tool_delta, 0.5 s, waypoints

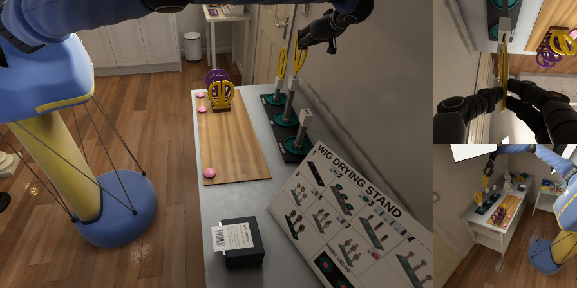R 331 334 916, -13 61 78, -99 -3 -14, 0, tips 0 -12 176, 15 10 177, -15 9 178. Base. Camera 1556, -2 68 74, 100 2 0

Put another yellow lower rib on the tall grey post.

R506499503501501500500t500525486i500480491m500480490 B500500500
